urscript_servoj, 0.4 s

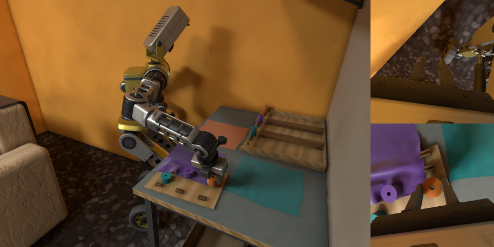R joints 72 101 -86 70 123 -80 -97, 287 -609 781, 21 36 -91, 87 -50 0, 40. L joints -63 15 0 126 0 -69 20, 30 288 510, -8 14 -99, 11 -98 -15, 30. Torso joints 262. Base. Camera 173 -1263 1321, 2 90 -44, 100 -3 -1
servoj([1.2542, 1.7660, -1.5087, 1.2236, 2.1506, -1.3913, -1.6888]) # right
rq_move(161) # right
servoj([-1.0925, 0.2546, -0.0008, 2.1941, -0.0042, -1.2016, 0.3425]) # left
rq_move(185) # left
set_torso([0.262])
set_base([0.000, 0.000, 0.0000])

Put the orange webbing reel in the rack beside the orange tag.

servoj([1.2772, 1.7924, -1.3887, 1.2906, 2.0911, -1.4864, -1.5838]) # right
rq_move(175) # right
set_base([0.000, 0.000, 0.0002])
